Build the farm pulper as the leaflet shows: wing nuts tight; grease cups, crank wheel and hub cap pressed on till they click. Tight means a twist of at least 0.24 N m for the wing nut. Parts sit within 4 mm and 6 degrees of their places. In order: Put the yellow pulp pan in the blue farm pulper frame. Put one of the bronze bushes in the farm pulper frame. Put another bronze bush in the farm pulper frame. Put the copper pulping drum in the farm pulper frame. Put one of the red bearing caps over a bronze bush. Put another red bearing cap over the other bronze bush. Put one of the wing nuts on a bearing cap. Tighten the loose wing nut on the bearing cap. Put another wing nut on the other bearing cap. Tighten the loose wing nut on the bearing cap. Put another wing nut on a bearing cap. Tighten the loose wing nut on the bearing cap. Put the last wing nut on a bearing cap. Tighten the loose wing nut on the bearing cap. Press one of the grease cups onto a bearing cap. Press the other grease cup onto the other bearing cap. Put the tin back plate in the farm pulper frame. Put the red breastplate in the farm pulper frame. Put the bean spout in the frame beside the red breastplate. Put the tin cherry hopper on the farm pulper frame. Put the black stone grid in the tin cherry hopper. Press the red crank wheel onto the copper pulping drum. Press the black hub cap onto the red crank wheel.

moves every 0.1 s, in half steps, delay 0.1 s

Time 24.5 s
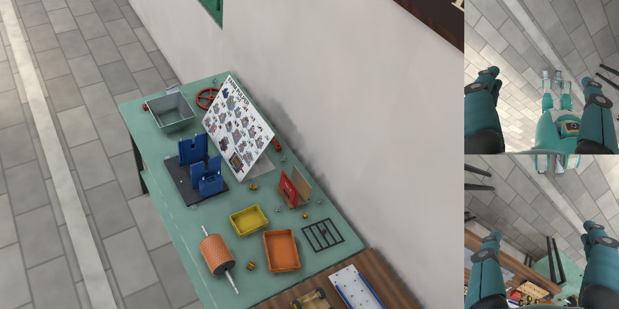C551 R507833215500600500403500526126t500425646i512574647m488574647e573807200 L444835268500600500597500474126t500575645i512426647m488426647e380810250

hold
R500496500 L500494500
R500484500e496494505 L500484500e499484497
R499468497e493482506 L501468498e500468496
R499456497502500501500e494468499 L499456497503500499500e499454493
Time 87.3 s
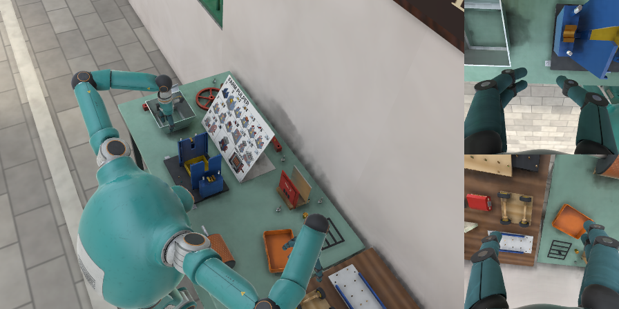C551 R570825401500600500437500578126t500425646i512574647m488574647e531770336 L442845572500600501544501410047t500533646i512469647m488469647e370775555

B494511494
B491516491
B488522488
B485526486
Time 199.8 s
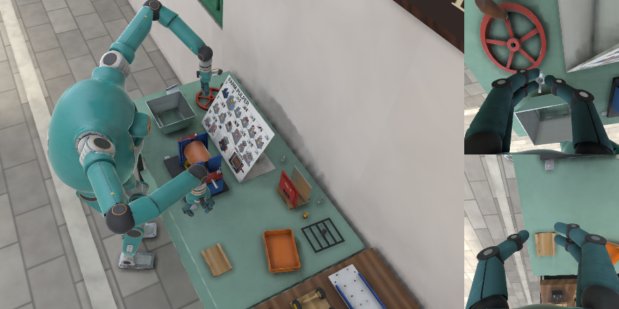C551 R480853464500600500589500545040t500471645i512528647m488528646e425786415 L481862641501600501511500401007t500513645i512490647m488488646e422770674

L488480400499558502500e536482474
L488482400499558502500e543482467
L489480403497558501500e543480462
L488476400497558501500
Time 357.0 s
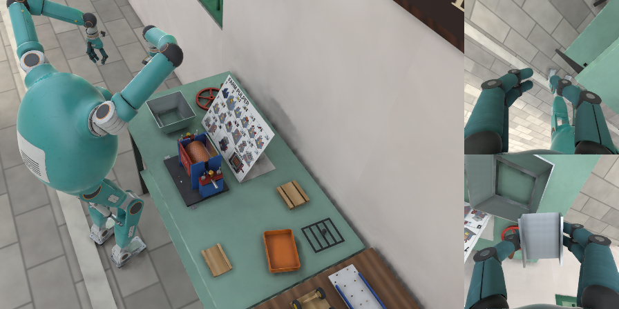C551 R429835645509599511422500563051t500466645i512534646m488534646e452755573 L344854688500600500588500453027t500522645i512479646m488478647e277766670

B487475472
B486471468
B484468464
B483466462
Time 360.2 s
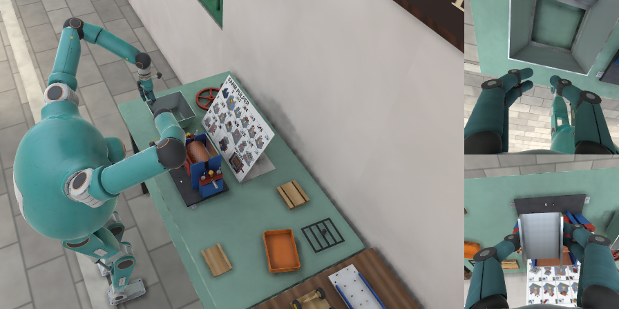C551 R454837517513599507456500590051t500466645i512534647m488534646e463748448 L415854616500600500560500420027t500522645i512479646m488478647e347766629

R493606521e522546569
R510608551
R517602560
R517602554
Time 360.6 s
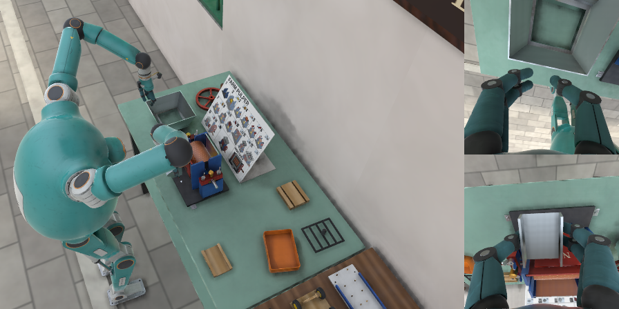C551 R452858520512599506456500590051t500466645i512534647m488533646e467757459 L415853616501600500560500420027t500522645i512479646m488478647e347766629

R514588541e506562560
R507574527e502552545
R504544515
hold
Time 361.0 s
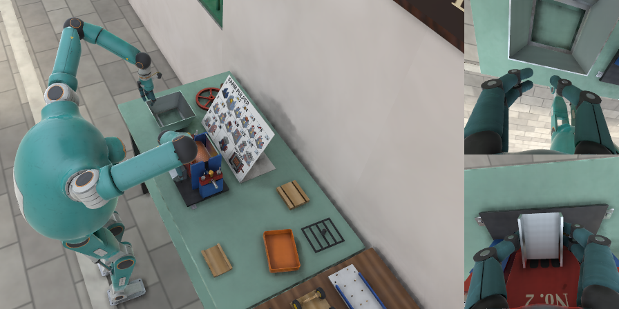C551 R454878529512599506456500590051t500466645i512534647m488533646e470771473 L415854616500600500560500420027t500522645i512479646m488478647e347766629

hold
hold
R499510497502498496500
R497522497502496495500
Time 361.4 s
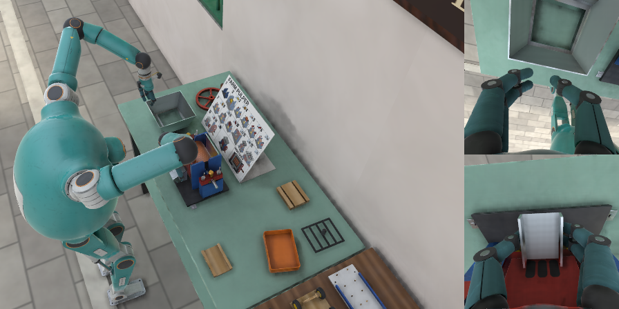C551 R455880529512599506456500590051t500466645i512534647m488533646e470773473 L415854616500600500560500420027t500522645i512479646m488478647e347766629

R497522497
R500514500
R500512500
R499512502
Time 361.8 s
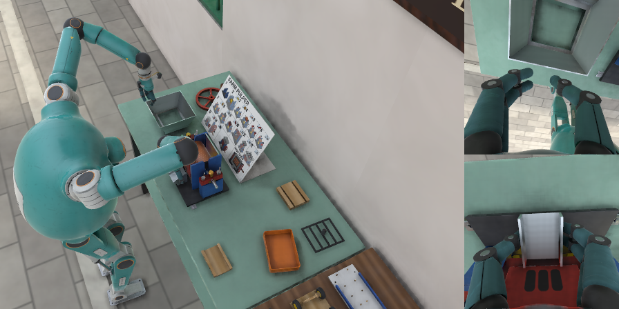C551 R455884529514599507454500589051t500466645i512534647m488533646e470776474 L415854616500600500560500420027t500522645i512479646m488478647e347766629

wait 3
R500500500t500512497i500491498m500490498
Rt500504500i500497500m500497500
Rt500499500i500501500m500501500
Rt500498500i500502500m500502500
Rt500497500i500504500m500504500
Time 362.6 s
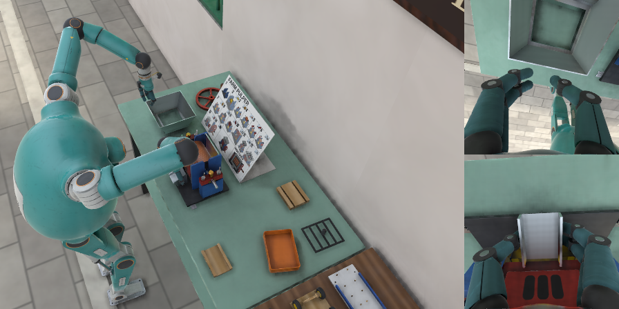C551 R454885529514599507454500589054t500463646i512535647m488535647e470777475 L415854616500600500560500420027t500522645i512479646m488478647e347766629

Rt500496500i500504500m500504500
Rt500490500i500510500m500510500
Rt500492500
hold
hold
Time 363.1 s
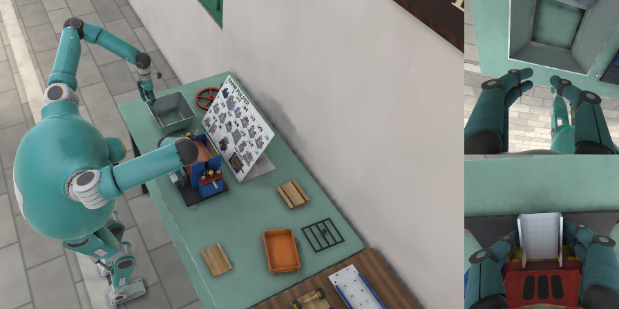C551 R454885529514599507454500589070t500455646i512543647m488542647e470777475 L415854616500600500560500420027t500522645i512479646m488478647e347766629

hold
hold
R500482500 L501502512496482498500t500505500i500495500m500496499
R502460501 L503504523493464497500
R501432503 L503504528488454497500m500496500
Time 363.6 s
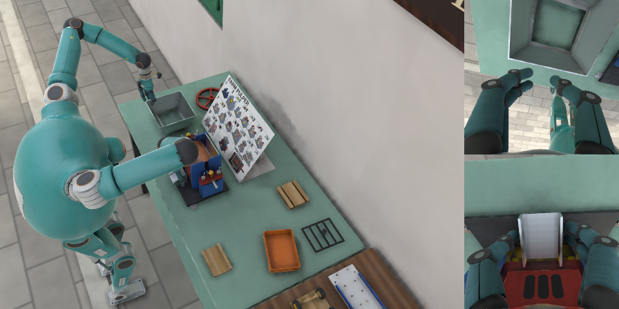C551 R454884529514599507454500589074t500454646i512545647m488545647e470776474 L415854617501600499564499423028t500523645i512478646m488478647e347767629

R501414503e488438477 L504504526486448496500
R501408503e485434476 L504504526486444498500
R502408501 L504504526487444499500
R503410499 L504504526487444501500
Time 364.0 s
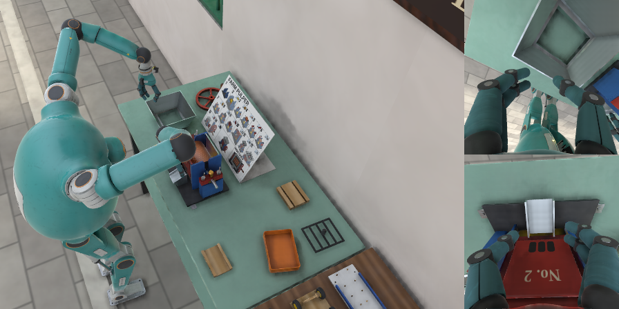C551 R455867529515599508454500589074t500454646i512545647m488545647e468764469 L416855623505599490588491453036t500527645i512474646m488474647e344768629

R502408496 L506504525484444502500
R498406495 L505504524483444503500
R499410493e481454465 L502504521483446503500
R511436476e487466457 L502504521482446505500
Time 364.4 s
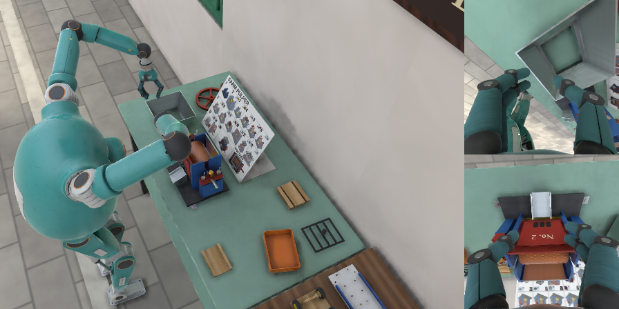C551 R455847529515599508454500589074t500454646i512545647m488545647e465754461 L417855628509598482599490494036t500527645i512474646m488474647e343770630

R525466454497500501500 L502504521481446507500
R541498428496500505500 L504504520481446507500
R552518409498500505500 L505502518481446509500
R559526397497500507500e508524394 L505504518480446511500e508502501
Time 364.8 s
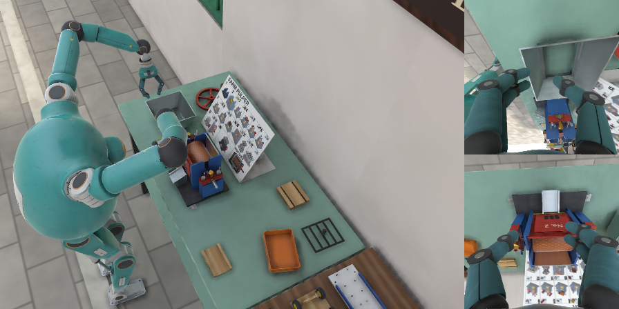C551 R459838519513599506454500589074t500454646i512545647m488545647e464750448 L418856632514595473594496535036t500527645i512474646m488474647e343771630

R557526396497500507500e499524399 L505504518480448511500e513500499
R557526398495500506500e493526403 L504504520479448513500
R556528400495500506500 L504504521478448514500
R557530398495500506500 L504506521478450514500
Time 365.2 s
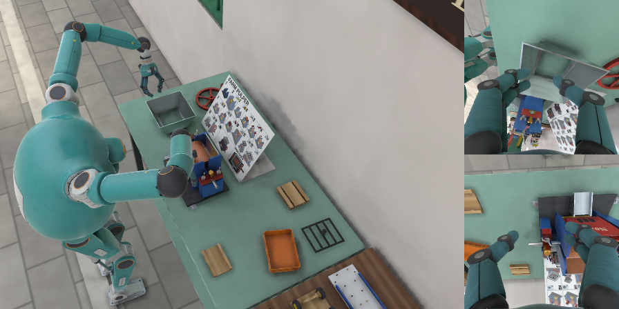C551 R471844497508600505454499589074t500454646i512545647m488545647e465756426 L419857636518592465572512568036t500527645i512474646m488474647e346772631

R555530397495502506500 L504506520477450516500
R551526402495502506500 L504504520477450516500
R548524408496500505500e475520443 L504504521475450517500
R542520420498500504500e478514455 L505506524474452519500
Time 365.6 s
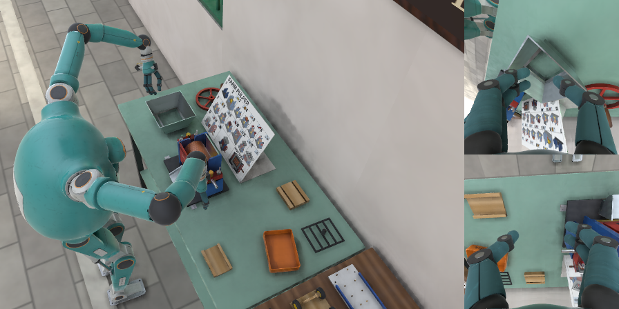C551 R483850475502600502454500589074t500454646i512545647m488545647e460763408 L420858640522588458540532586036t500527645i512474646m488474647e349774631

R535514437498500504500 L506506525476454520500
R521508463 L505510524475454522500
L505506524475454522500
L504510526472454523500
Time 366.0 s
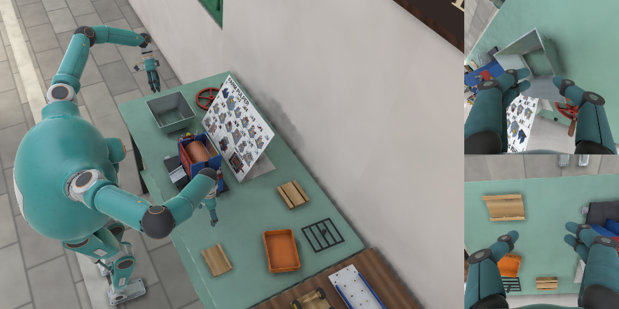C551 R490853461500600501454499589074t500454646i512545647m488545647e456766400 L422859645525583450502552586036t500527645i512474646m488474647e354778632

L504512526475458522500
L509526519482470516500
L512536512489482510500
L508528506
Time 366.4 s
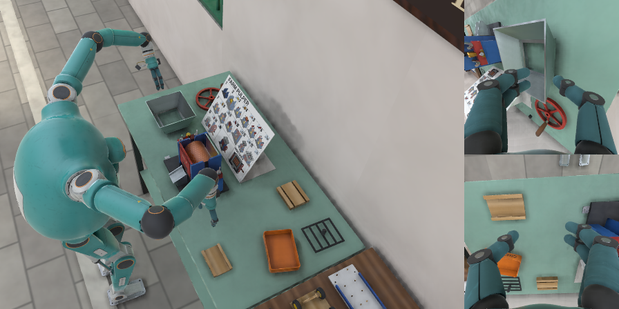C551 R490853461500600500454500589074t500454646i512545647m488545647e456766401 L423862650529577444469563571036t500527645i512474646m488474647e361786632

hold
R500500500 L499500502500500500500
hold
hold
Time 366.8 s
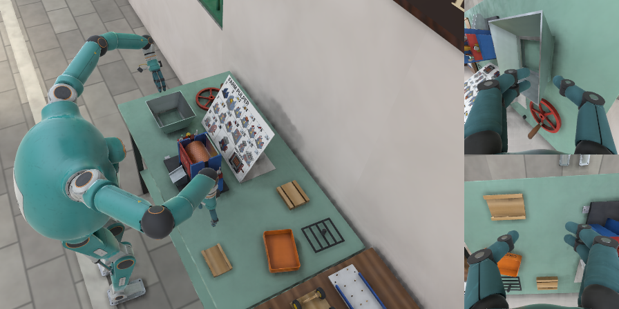C551 R490853461500600500454500589074t500454646i512545647m488545647e456766401 L424865651529577443466564568036t500527645i512474646m488474647e364789632

L508514482
L516530465500498500500
L519554463
L516574470e521530496
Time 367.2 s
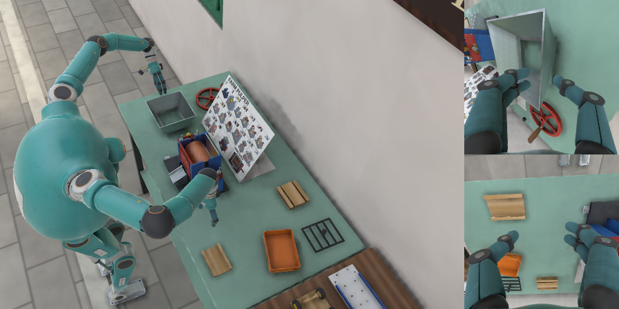C551 R490853461500600500454500589074t500454646i512545647m488545647e456766401 L426869647529577443465564568036t500527645i512474646m488474647e364789632

L514576473
L512564477
L510546483
L508530488
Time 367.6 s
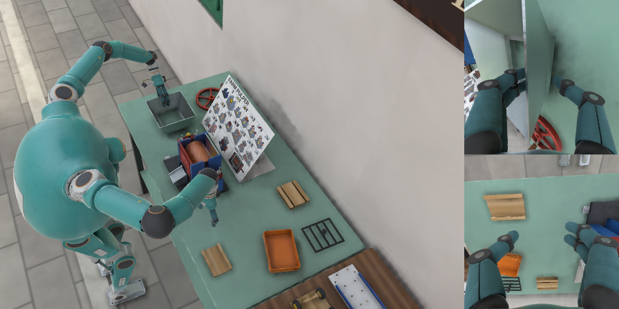C551 R490853461500600500454500589074t500454646i512545647m488545647e456766401 L429883641529577443465564568036t500527645i512474646m488474647e368796631

hold
hold
hold
L500500500t500496500i500503500m500504500
